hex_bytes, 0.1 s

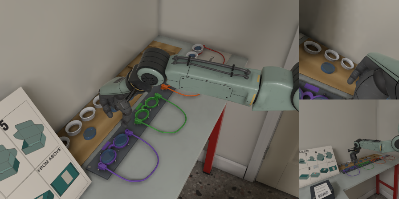R -98 628 631, -1 100 0, -77 0 64, 24, tips 20 26 149, 20 86 150, 8 52 90, -14 48 80. Base. Camera 1428, 0 66 75, 100 0 0

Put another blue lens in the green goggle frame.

7588688007FA7FA809CB8800800800800800800800800800800800800800800800
